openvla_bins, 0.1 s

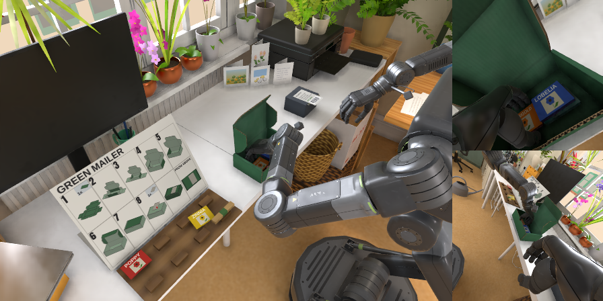R 482 -117 1165, -15 73 66, -98 0 -22, 31, tips 15 24 124, 21 70 126, 4 70 125, -13 71 122, -28 72 109. L 140 41 1189, 2 72 69, 75 45 -49, 61, tips 15 -9 125, 21 -84 125, 4 -85 125, -12 -85 122, -28 -88 109. Base. Camera 1609, -2 -72 -69

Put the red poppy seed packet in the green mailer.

128 128 128 128 128 128 83 128 128 128 128 128 128 128 128 128 128 128 128 128 128 128 128 123 123 128 128 128 165 128 128 128 128 128 128 128 128 128 128 128 128 128 128 128 128 128 128
